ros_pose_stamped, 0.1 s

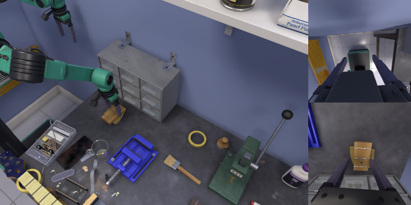R 282 -474 800, 8 -2 -100, 10 99 -1, 65. L 435 -44 934, 0 0 -100, 0 -100 0, 80. Camera -156 -1008 1704, 51 35 -79, 58 -81 1
right_pose: {position: {x: 0.2817, y: -0.4742, z: 0.7997}, orientation: {x: 0.050, y: 0.998, z: -0.009, w: 0.041}}
right_gripper: {position: 0.0653}
left_pose: {position: {x: 0.4350, y: -0.0440, z: 0.9341}, orientation: {x: -1.000, y: 0.000, z: 0.001, w: 0.001}}
left_gripper: {position: 0.0800}

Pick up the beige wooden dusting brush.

right_pose: {position: {x: 0.2778, y: -0.5046, z: 0.8366}, orientation: {x: 0.119, y: 0.990, z: -0.030, w: 0.074}}
left_pose: {position: {x: 0.4347, y: -0.0439, z: 0.9343}, orientation: {x: -1.000, y: 0.000, z: 0.000, w: 0.000}}
